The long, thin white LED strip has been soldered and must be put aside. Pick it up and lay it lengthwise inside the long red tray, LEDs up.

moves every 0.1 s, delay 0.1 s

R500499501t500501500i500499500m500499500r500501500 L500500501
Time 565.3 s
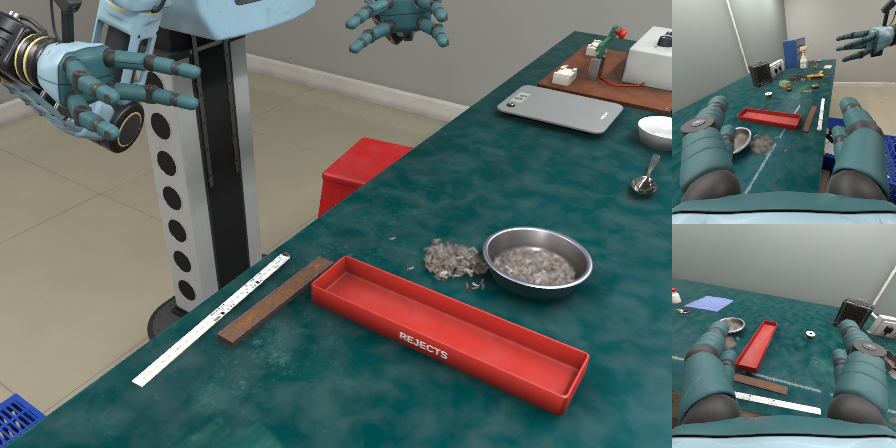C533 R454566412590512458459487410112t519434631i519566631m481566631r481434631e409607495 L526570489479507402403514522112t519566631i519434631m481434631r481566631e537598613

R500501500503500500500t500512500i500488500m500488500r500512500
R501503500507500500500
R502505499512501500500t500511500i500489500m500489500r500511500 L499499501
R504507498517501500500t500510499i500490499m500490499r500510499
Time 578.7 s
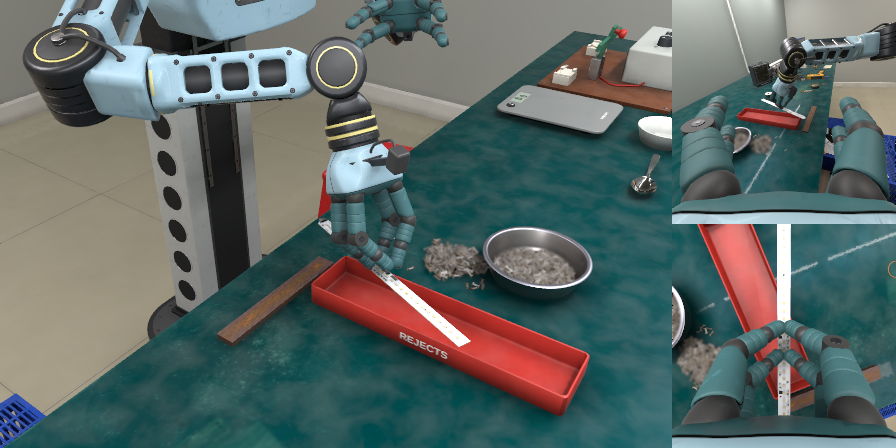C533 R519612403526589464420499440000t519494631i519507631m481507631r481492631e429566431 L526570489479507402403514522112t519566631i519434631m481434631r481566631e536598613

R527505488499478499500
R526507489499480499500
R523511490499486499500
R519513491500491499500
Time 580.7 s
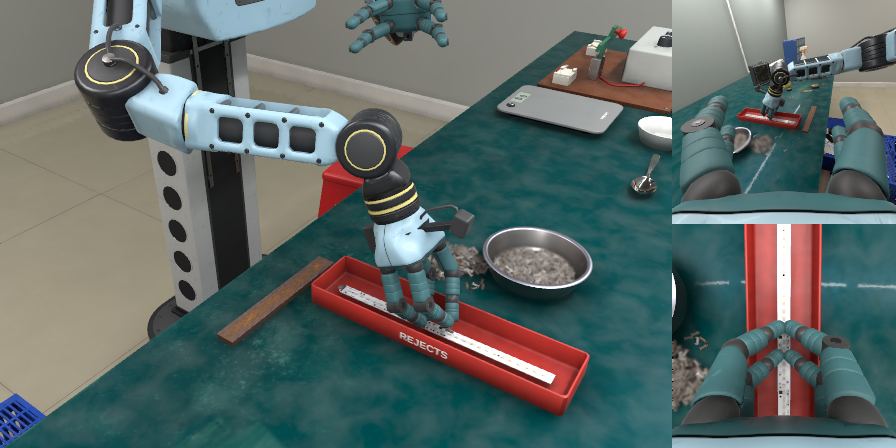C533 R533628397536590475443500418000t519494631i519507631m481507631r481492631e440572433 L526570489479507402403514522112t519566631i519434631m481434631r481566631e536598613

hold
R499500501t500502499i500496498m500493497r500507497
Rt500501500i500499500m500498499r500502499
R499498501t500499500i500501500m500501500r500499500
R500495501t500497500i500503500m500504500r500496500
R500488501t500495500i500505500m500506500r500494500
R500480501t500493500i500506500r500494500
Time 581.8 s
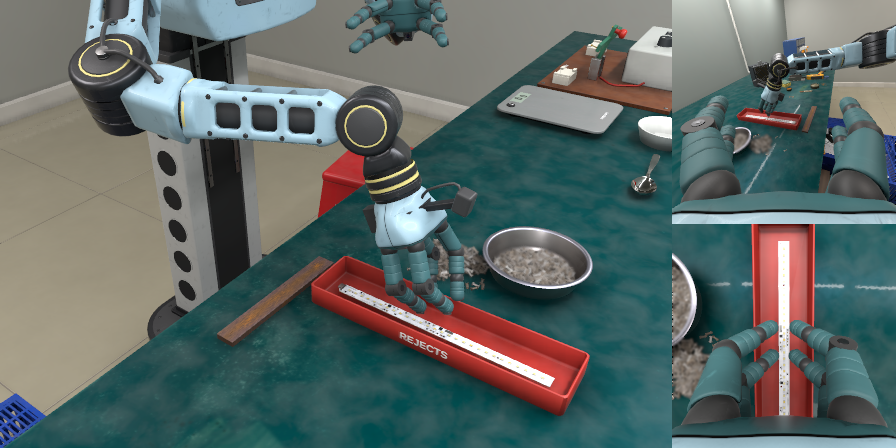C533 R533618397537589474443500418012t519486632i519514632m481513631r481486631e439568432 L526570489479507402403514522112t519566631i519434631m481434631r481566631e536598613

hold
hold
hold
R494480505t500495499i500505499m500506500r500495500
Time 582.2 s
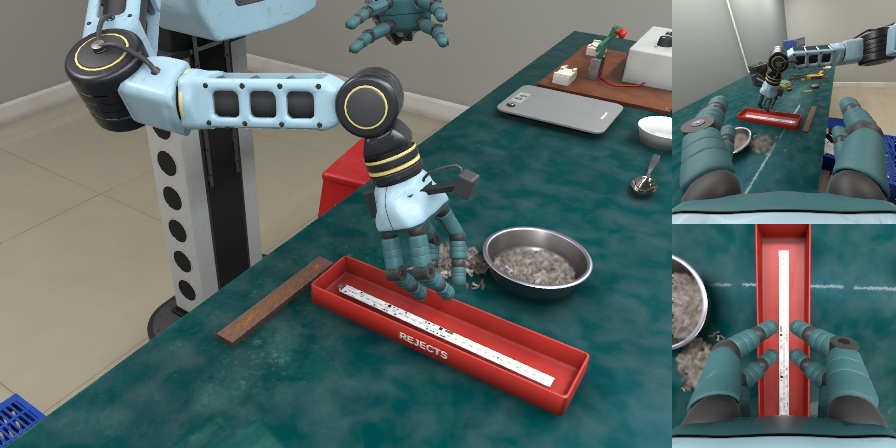C533 R533616397536590474443500418012t519486632i519514632m481514631r481486631e439568432 L526570489479507402403514522112t519566631i519434631m481434631r481566631e536598613

R487463510t500483499i500517499m500517500r500483500
R478453515t500478500i500522500m500522500r500478500
R475457518m500518500
R480471514
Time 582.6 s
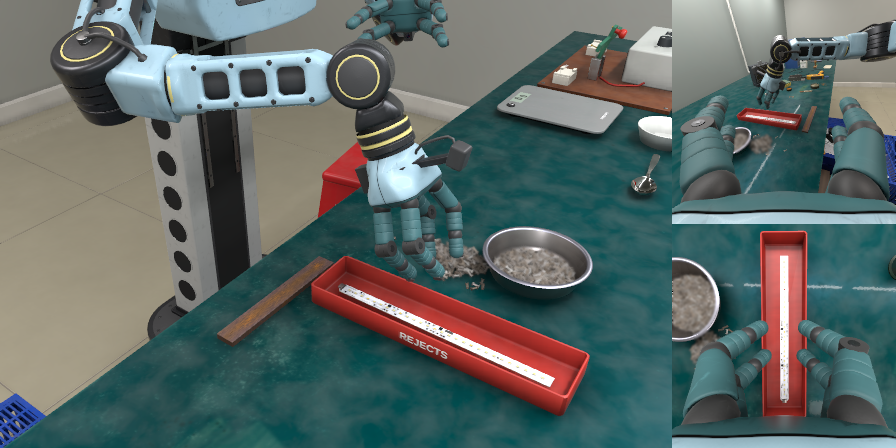C533 R528605400537589474443500418045t519469631i519530631m481530631r481470631e432563430 L526570489479507402403514522112t519566631i519434631m481434631r481566631e536598613

hold
R496496503
hold
hold
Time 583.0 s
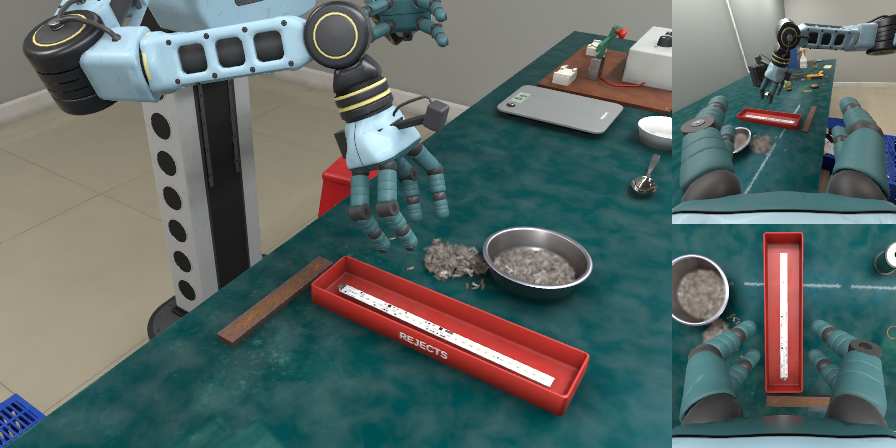C533 R524600403536590474443500418057t519463631i519536631m481536631r481463631e430562429 L526570489479507402403514522112t519566631i519434631m481434631r481566631e536598613

hold
hold
hold
hold
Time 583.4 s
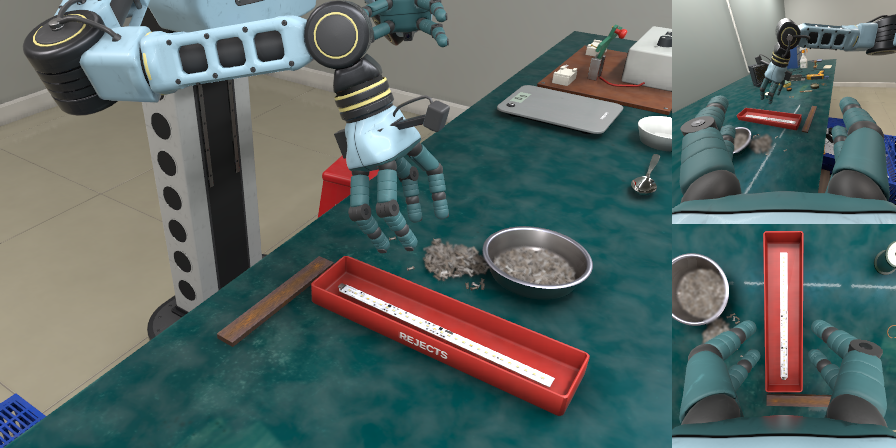C533 R524600403536590475443500418057t519463631i519536631m481537631r481463631e430562429 L526570489479507402403514522112t519566631i519434631m481434631r481566631e536598613

hold
hold
hold
hold
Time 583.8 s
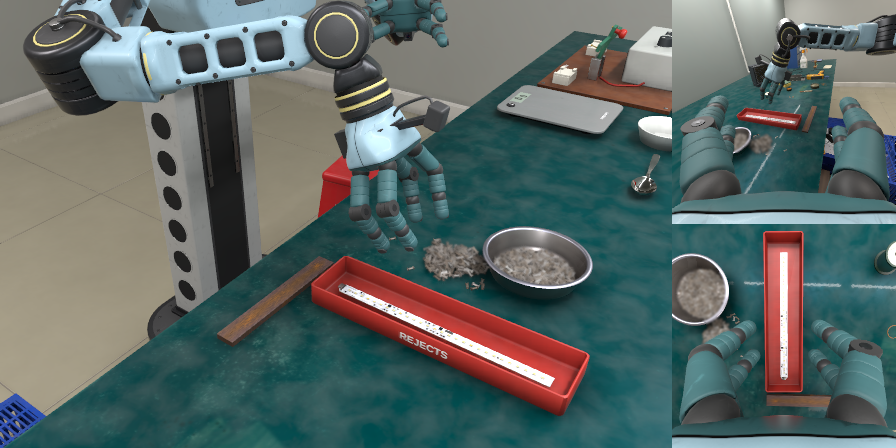C533 R524600403536590475443500418057t519463631i519536631m481537631r481463631e430562429 L526570489479507402403514522112t519566631i519434631m481434631r481566631e536598613

done
